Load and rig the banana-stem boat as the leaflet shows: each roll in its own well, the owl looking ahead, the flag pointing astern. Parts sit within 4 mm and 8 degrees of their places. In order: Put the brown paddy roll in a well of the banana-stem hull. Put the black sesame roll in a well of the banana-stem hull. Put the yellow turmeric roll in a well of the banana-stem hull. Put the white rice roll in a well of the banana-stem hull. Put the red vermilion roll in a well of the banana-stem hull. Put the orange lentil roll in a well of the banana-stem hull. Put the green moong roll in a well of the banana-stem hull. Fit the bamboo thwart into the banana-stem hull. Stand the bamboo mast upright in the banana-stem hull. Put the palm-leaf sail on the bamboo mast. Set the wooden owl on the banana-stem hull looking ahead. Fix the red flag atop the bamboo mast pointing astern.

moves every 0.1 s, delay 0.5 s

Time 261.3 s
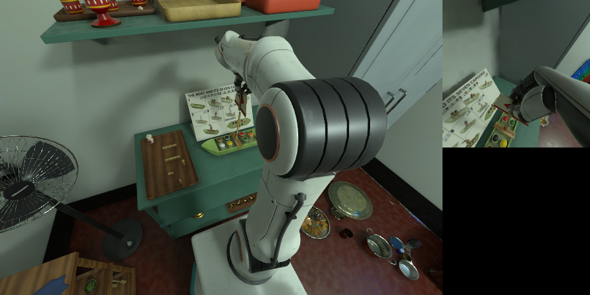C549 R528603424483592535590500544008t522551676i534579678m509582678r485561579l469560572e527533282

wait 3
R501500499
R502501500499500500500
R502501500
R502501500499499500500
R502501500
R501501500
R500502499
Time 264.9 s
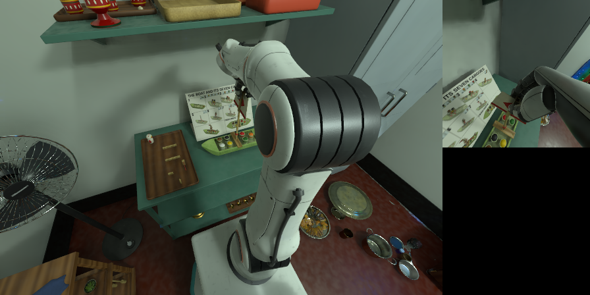C549 R528609424483593534589500545006t522552676i534579678m509581677r485561579l469560572e527533284

R499499502497500499500
R499499502496500499500
R499498503496500499500
R499499503496500499500
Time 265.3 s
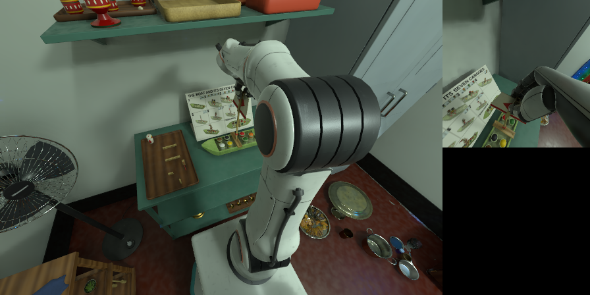C549 R528608425483593533589501545007t522552676i533579678m509581677r486561581l469559573e527533285

R499499503496500498500
R499499503497500498500t499506498m499496498
R498499503497500499500
R499499502497500499500
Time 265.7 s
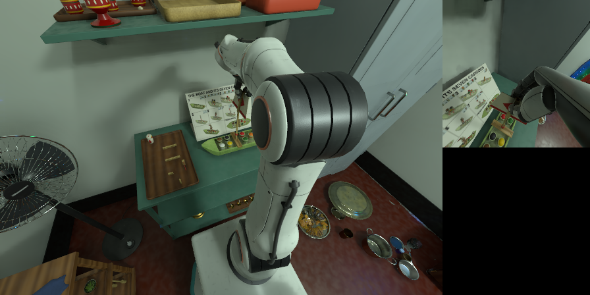C549 R528608426484594529589501545007t522552676i533579678m509581677r486561581l469559573e527533287

R499500502497500499500
R500499501
R500499500499500500500
R501499499
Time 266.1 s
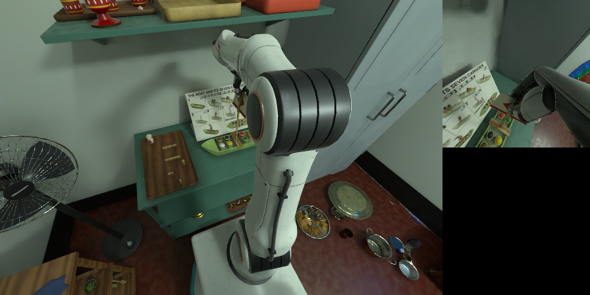C549 R528608427487596523589502545007t522552676i533579678m509581677r486561581l469559573e526534292

hold
hold
Ri500497499m500497499r500501499l500501499
hold
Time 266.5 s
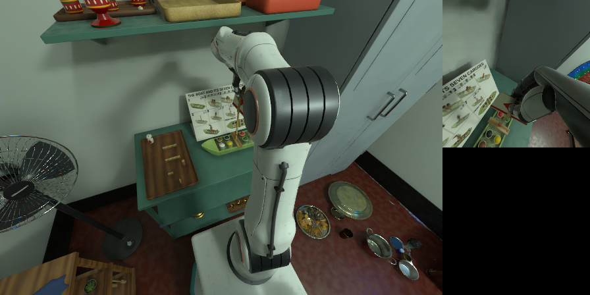C549 R527608428488597519590502544006t521552676i533579678m508581677r486561581l469559573e525535295

R500499498501501500500
R499499497501501499500
R498499496502500498500
R498499495503500498500
R498499494503500498500
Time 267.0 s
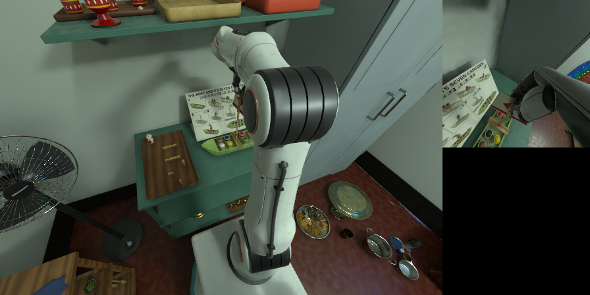C549 R527608428488597519590503544006t521552676i533578678m509581677r486561580l469559573e525535296

R498500493503501498500
R498499494503501498500
R499499495503500499500
R499499496502500499500
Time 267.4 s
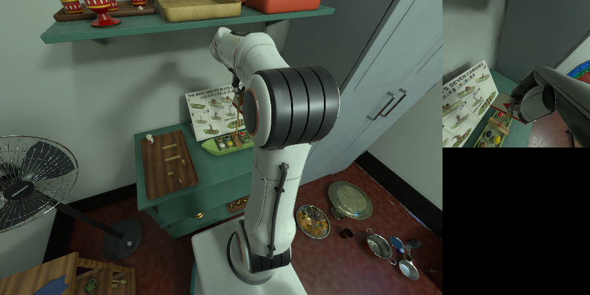C549 R527608427489597521590501544006t521552676i534578678m509581677r486561580l469560572e525535294

R499499496501500499500
R499499497501500499500
hold
hold
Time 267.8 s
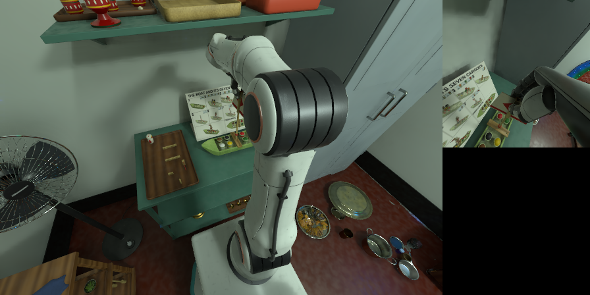C549 R526608425493596526590495543006t521552676i534578678m509581677r486561580l469560572e525534290

hold
R501499500
hold
R501500500
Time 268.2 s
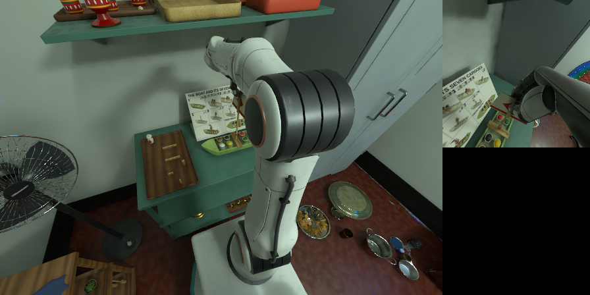C549 R525608424494596528590493543006t521552676i534578678m509581677r486561580l469560572e525534289

hold
hold
R501500499
R501501499
hold
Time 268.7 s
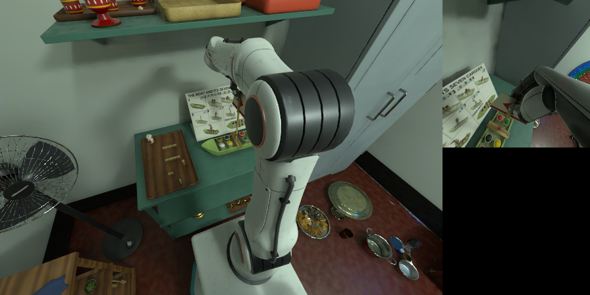C549 R525608424494596528590493543006t521552676i534578678m509581677r486561580l469560572e525534289

hold
hold
R500500499
R500501499
R500502500
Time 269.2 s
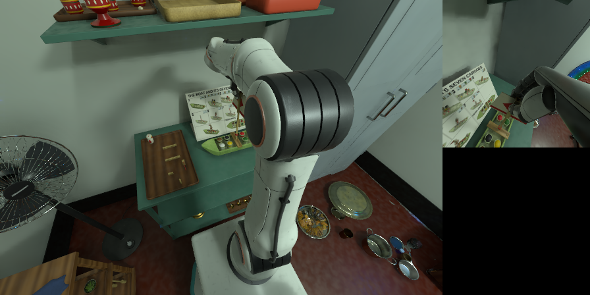C549 R526609425494596528590493543006t521552676i534578678m509581677r486561580l469560572e525534289

R501502500
R501502499
R500502499
hold
hold
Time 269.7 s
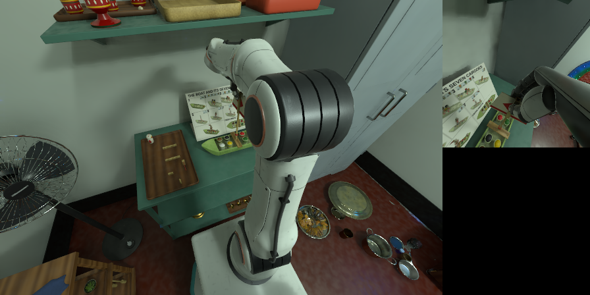C549 R525609425494596528590493543006t521552676i534578678m509581677r486561580l469560572e525534289

hold
R500501499t498506499
R500502499500501500500
R500504499
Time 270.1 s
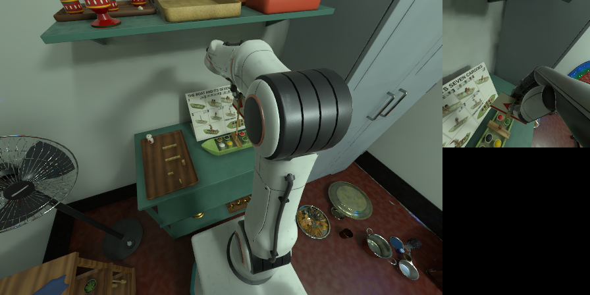C549 R525611425494596528590493543006t521552676i534578678m509581677r486561580l469560572e525534290

R500506499
R500508498500501499500
R500509498t500505498i500498499m500497499r500499501l501499501
R500511499500501499500
R500512499500501499500
R499514499500501499500
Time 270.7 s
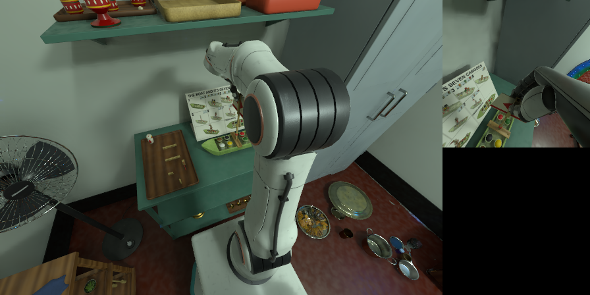C549 R525612425494596528590493542006t520552677i534578678m509581677r486561580l469560572e525534290

R499515499500502500500
R500516499
R501515499500501500500
R501516499500502500500
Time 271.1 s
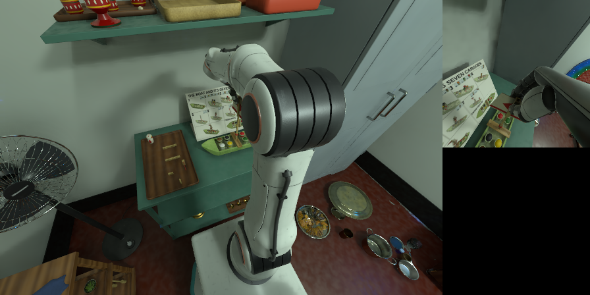C549 R525617425496596528591492541007t521552676i534578678m509582678r486560581l469559573e524535292

R500516500500502500500
R500516499500502500500
R500516499
R500516499
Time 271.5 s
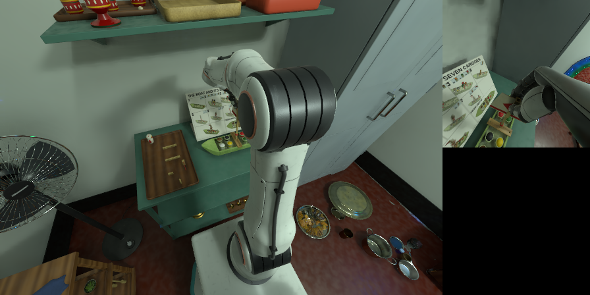C549 R525623425497596528592492539007t521552676i534578678m509582678r486560581l469559573e523535294

R500515499
R501514499
R500515499
R500514499
